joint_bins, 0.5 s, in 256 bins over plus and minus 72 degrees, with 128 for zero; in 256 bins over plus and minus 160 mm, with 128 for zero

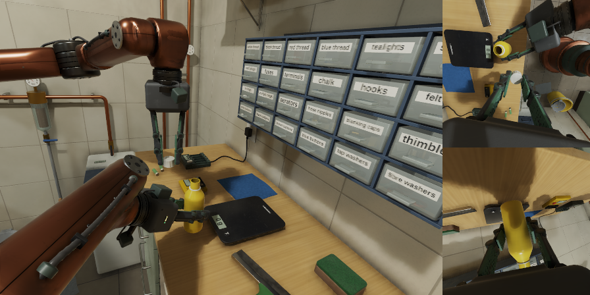R joints 69 57 -71 108 -152 42 -115, 687 -70 98, 77 39 -50, -45 89 0, 50. L joints 96 30 -64 82 95 -100 151, 633 -12 238, 0 0 -100, -98 19 0, 28. Torso joints 405. Camera 522 -536 484, 41 83 -38, 91 -41 8

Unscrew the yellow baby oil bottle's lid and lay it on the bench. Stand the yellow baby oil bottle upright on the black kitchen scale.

140 109 121 84 144 112 114 75 109 140 121 137 117 142 118 0 128
